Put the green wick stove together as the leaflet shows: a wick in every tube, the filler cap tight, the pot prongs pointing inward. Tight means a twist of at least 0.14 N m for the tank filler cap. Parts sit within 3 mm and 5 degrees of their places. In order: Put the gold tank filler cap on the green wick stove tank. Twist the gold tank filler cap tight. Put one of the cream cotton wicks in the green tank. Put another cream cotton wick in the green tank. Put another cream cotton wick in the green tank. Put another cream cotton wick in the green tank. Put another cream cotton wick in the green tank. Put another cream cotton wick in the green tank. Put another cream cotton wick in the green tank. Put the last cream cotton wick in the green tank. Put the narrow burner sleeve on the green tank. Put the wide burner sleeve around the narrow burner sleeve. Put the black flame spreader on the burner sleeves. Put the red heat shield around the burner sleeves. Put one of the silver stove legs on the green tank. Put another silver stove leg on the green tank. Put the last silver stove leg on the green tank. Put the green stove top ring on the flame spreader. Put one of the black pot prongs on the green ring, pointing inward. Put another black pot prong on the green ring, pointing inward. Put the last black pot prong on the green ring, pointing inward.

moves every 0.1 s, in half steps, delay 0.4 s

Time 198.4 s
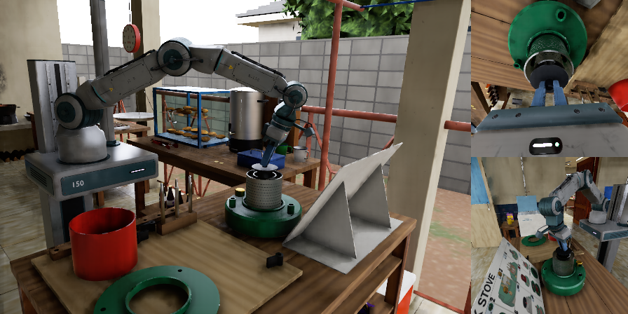C515 R523572500468594512465500406015e457492495

R500522500
R500524500
R500518500
hold
hold
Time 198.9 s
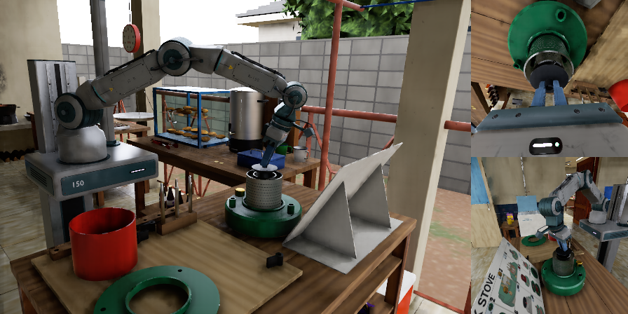C515 R523573500468594512465500406015e458493495

hold
hold
hold
R500504500
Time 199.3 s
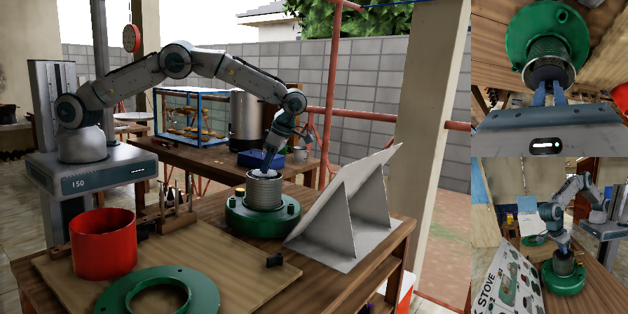C515 R523577500468594512465500406015e458494495

R500506500
hold
R498504500500500500514
R498504500500500500513
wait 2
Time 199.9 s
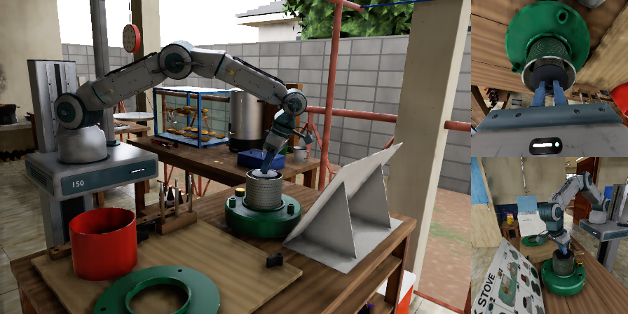C515 R523577500468594512465500406015e458495495

hold
hold
R500474500
R493452497
R464454479497500496500
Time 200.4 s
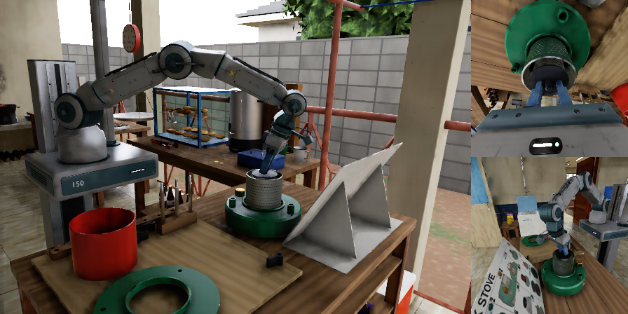C515 R523578500468594512465500406028e458494495

R435472459497500494500
R415486446497500492500
R410496443496500490490
R409502445496500490500
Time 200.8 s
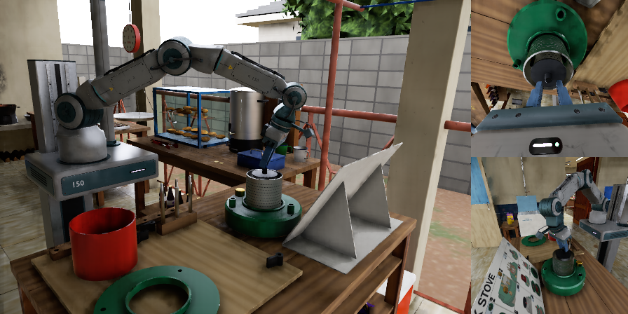C515 R522572499468594512465500406028e457492495

R409504445497500492500
R408506443497500492500
R410506443497500492500
R410506443497500492500
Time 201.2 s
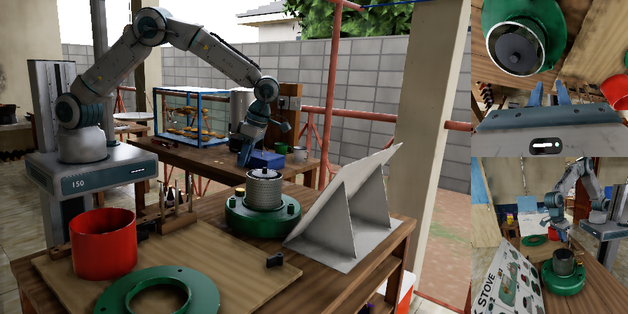C515 R503570488475596509465500406018e443473490

R410506443496500490500
R409504445496500490500
R409504445497500492500
R409506445497500492500
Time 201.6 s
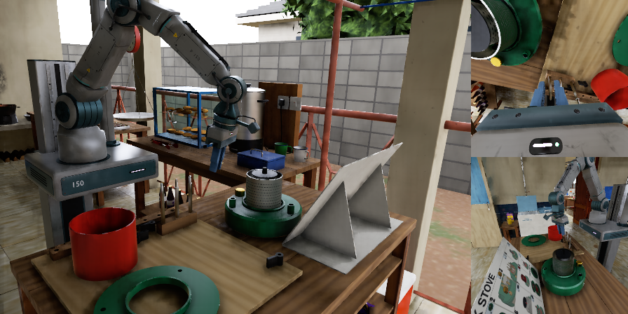C515 R483571476481598507465500406018e428461486

R408508443497500492500
R408508443496500490500
R410510443496500490500
R411518445497500492500
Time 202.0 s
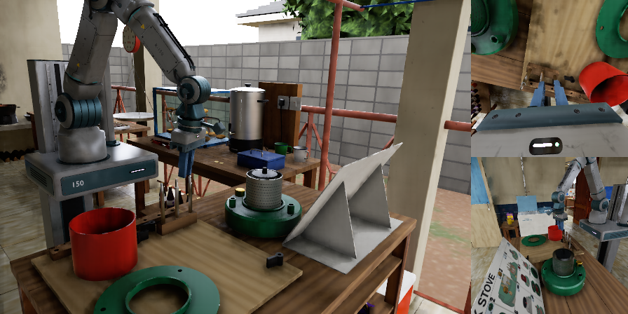C515 R463572464488599505465500406018e414453485

R415528448497500492500
R431540458497500492500
R451544469
R473534484498500498500
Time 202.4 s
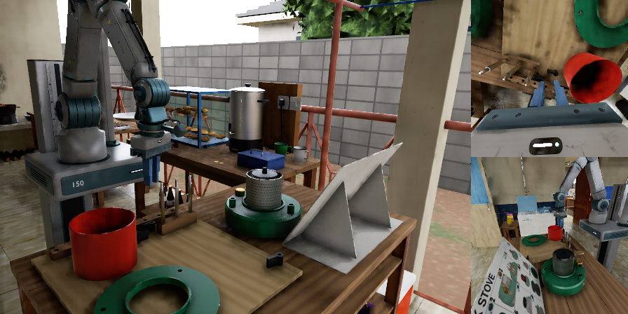C515 R443575452495600502465500406018e402448484

R491518495
R500506500
hold
hold
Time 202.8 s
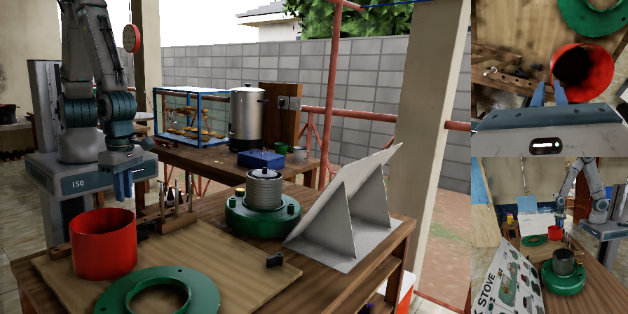C515 R430583444500600501465500406018e398449478

R500500500
hold
hold
R502514500
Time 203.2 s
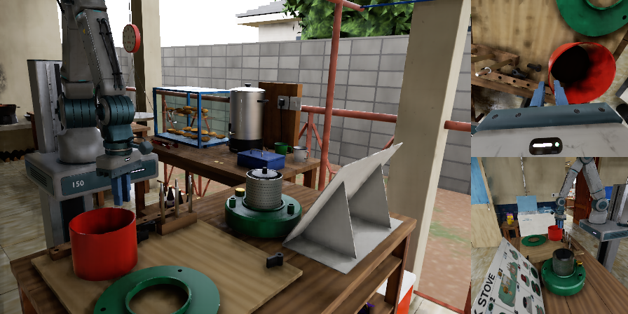C515 R430584444500600500465500406018e398450476

R502526500
R502530500
R500526500
R498516500
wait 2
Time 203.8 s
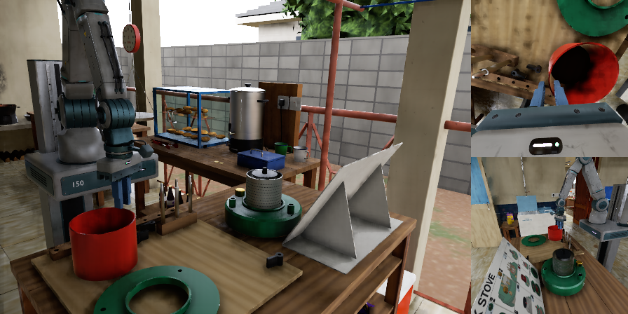C515 R430587444500600500465500406018e400451474

R500500502500500500482
hold
R500500500
hold
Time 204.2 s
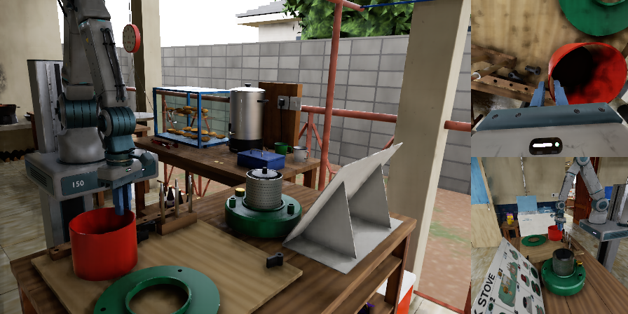C515 R430591444500600500465500406018e402453472

R500496500
R500478500
R500456498
R500446498
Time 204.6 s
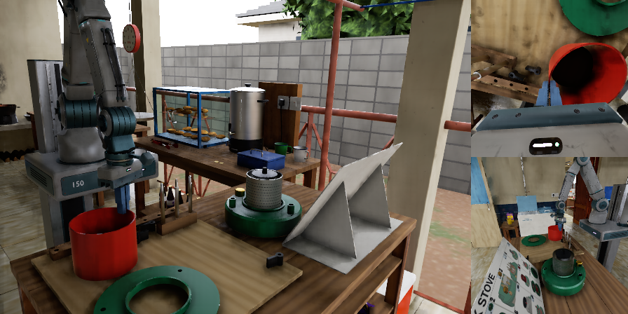C515 R430591444500600500465500406003e402453472

R500450500
R500470500
R500490500
hold
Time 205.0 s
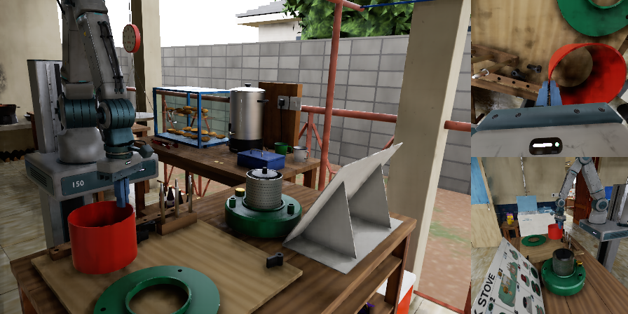C515 R430585444500600500465500406003e399451475

hold
R507478505
R516454514
R527430520
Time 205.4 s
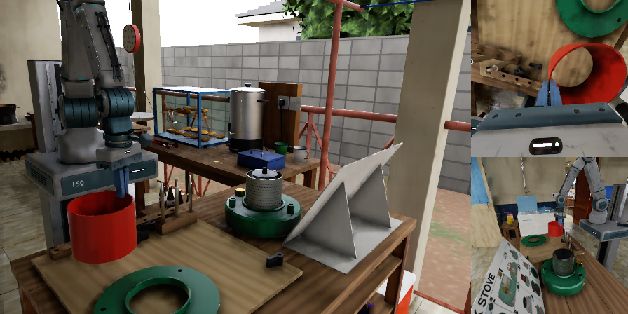C515 R430580444500600500465500406003e396448479

R536416525
R543410530
R546412537
R555422544
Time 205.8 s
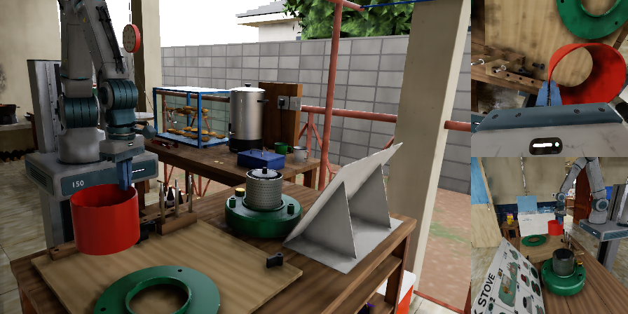C515 R432573446500600500465500406003e394446483

R566434548
R575450553
R580464557
R582478560
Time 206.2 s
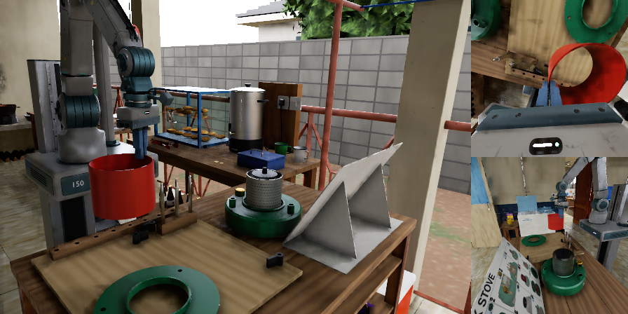C515 R442554453500600500465500406003e389442495

R584486562
R587492564
R589496563
R587496564
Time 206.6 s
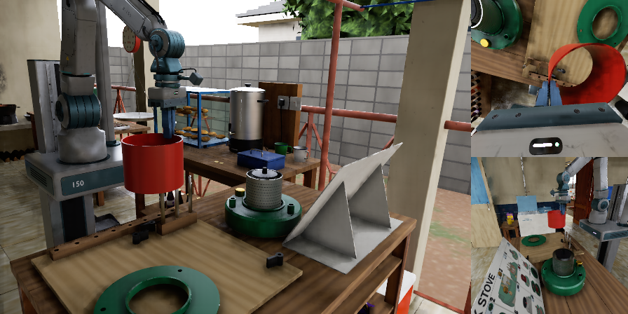C515 R459545465500600500465500406003e390442499

R585496564e556522485
R585494564
R585494564
R585494564
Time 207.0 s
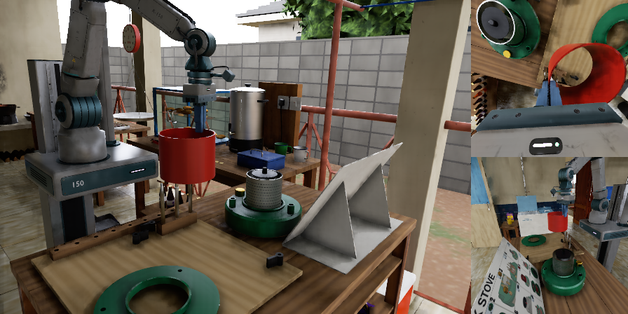C515 R478543478500600500465500406003e400444496

R584496562
R584496562
R584496562
R585496564
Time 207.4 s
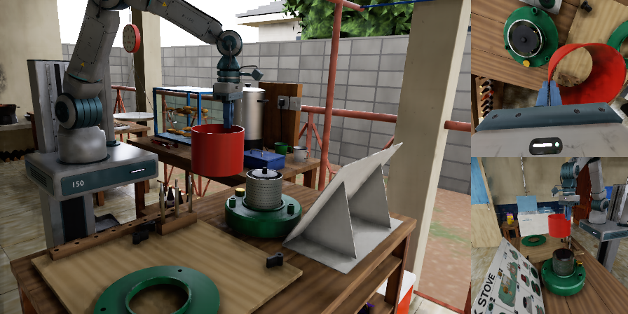C515 R497542492499600500465500406003e413450494

R582500562
R569512554
R553522542
R530522522
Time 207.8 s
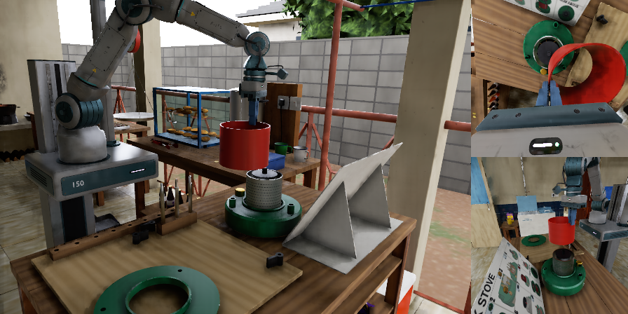C515 R515541506499600500465500406003e429459497

R509516505
R500506498
R498500498
hold
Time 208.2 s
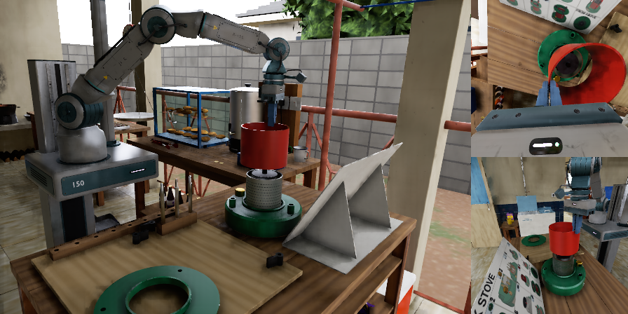C515 R529545516500600500465500406003e443470502

hold
hold
hold
R500518500
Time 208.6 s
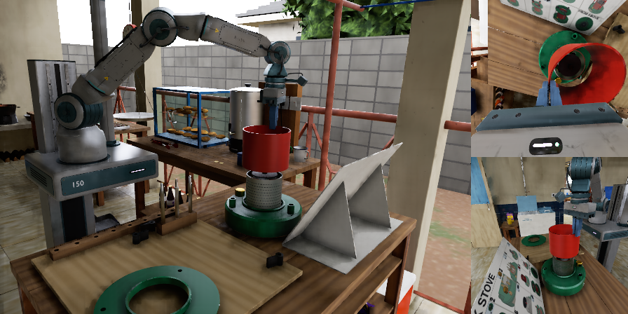C515 R530547516500600500465500406003e445472502

R500538498498500500500
R500560498
R500572498
R498578498496500501500
R498574500
R498564500
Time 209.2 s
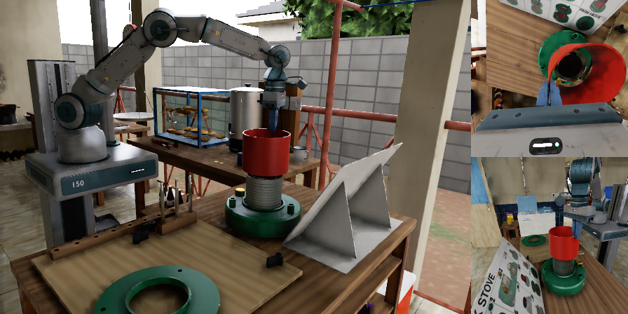C515 R530551516500600500465500406003e445473502

R498550500
R498536498
R500524500
R500520500
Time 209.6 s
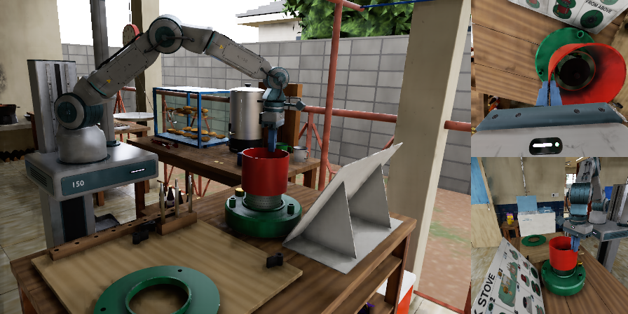C515 R530567516500600498465499406003e449477502

R500518498
hold
R498500498
hold
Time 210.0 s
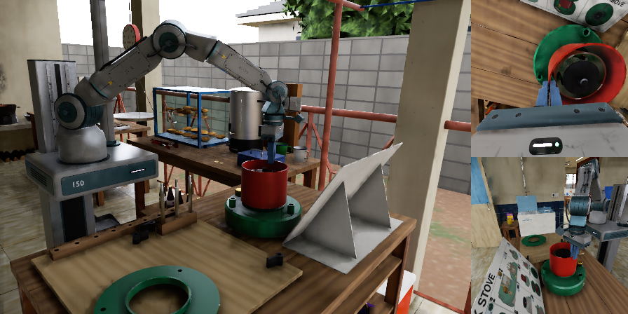C515 R530576516500600499465499406003e452480502

hold
R500498500
hold
hold
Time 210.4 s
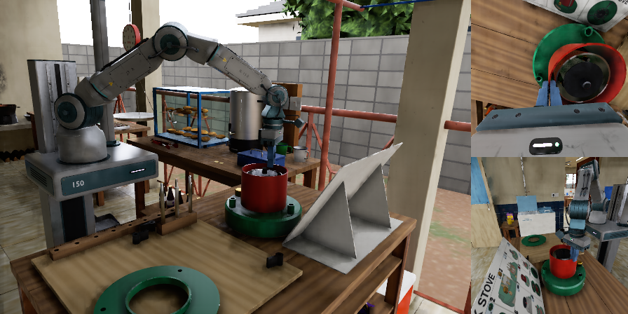C515 R530579516500600498465499406003e452481502

R500502500
R500504500
hold
R498504498500500500515
R498504498500500500506
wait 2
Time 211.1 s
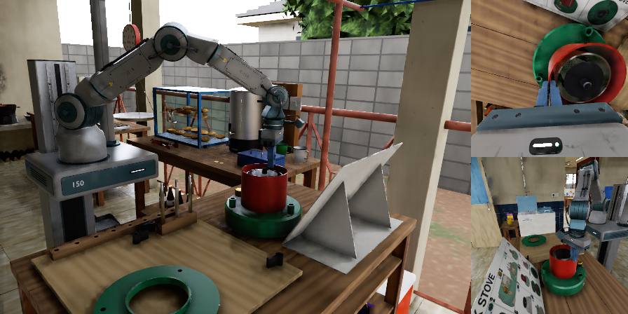C515 R530579516500600498465498406003e452482502

hold
hold
hold
R500478500
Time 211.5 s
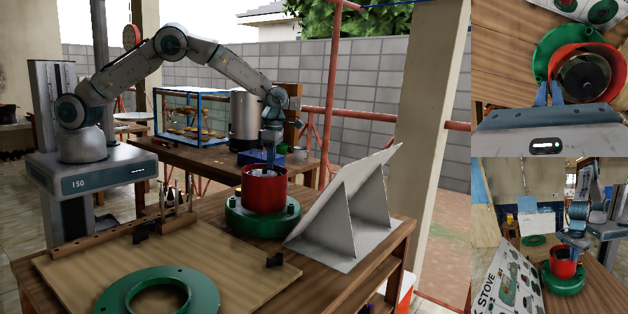C515 R530580516500600499465499406008e453482502

R496460499
R467458485500498500500
R437468469500496500500e451442471
R417478458502496500500
R410490455502494500500
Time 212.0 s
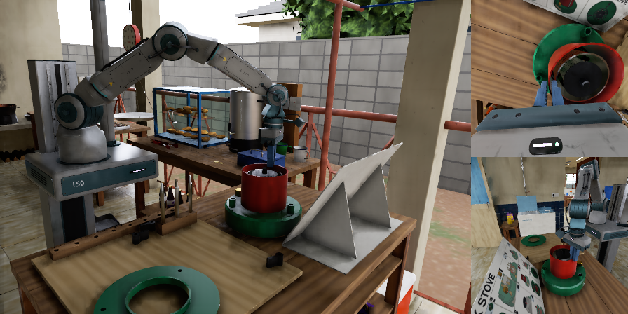C515 R530577516500600498465498406008e452481502

R410496457500494502500
R410496457500494502518
R410496455
R408496454500496500500
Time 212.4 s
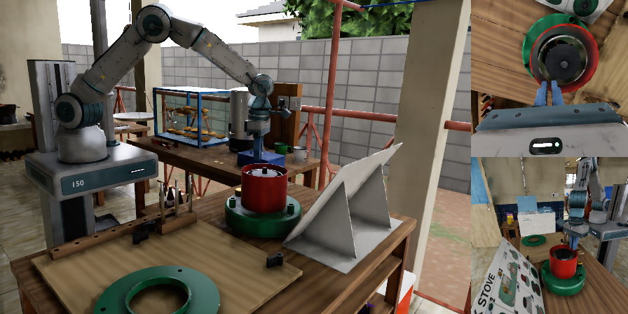C515 R516571509500600499468499405008e442470497

R410496453500494500500
R410496455500494502500
R412498455502494502500
R414502457
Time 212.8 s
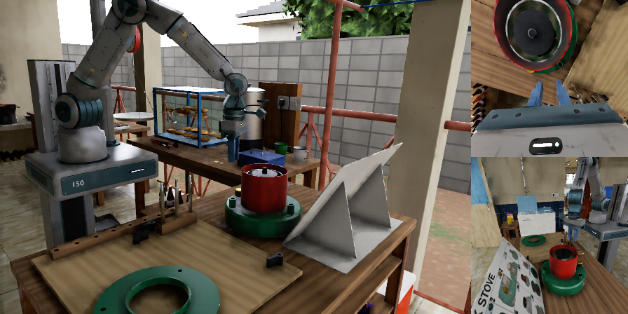C515 R496570500500600499471499404026e428459493

R425512463500496502500
R443520474
R470520486500498500500
R489516496
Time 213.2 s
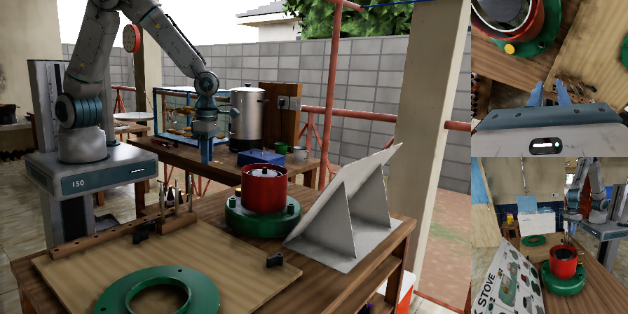C515 R476570490500600500476500403026e414451491

hold
hold
hold
hold
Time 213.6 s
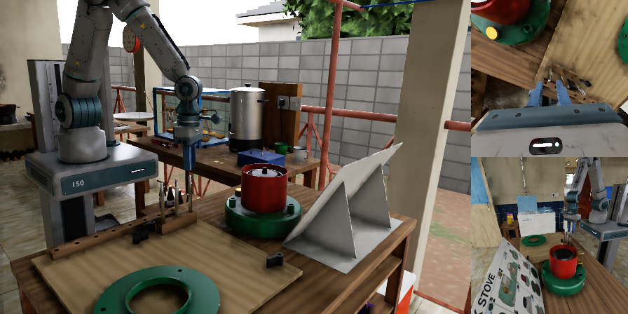C515 R466573486500600500478500403026e408448491

hold
R502516500
R502534498
R500552498
R500564500
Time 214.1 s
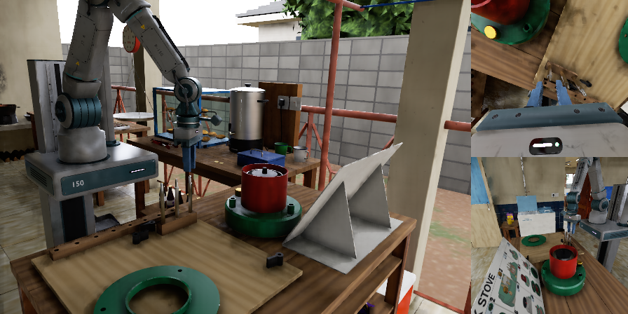C515 R466574486500600500478500403026e409449490

R500562502
R500550500
R498528500
hold
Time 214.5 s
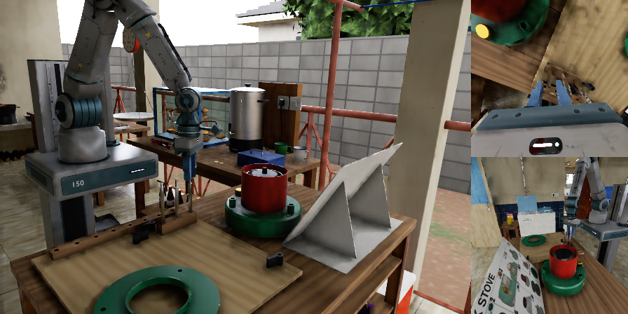C515 R466582485500600500478500403026e414452488

R500500500
R502500500500500500482
R500500500
hold
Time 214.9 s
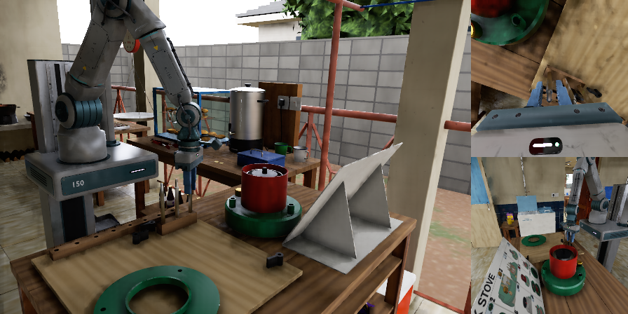C515 R466591486500600500478500403026e422457486

hold
R500496500
R500482500500500500496
R500466498
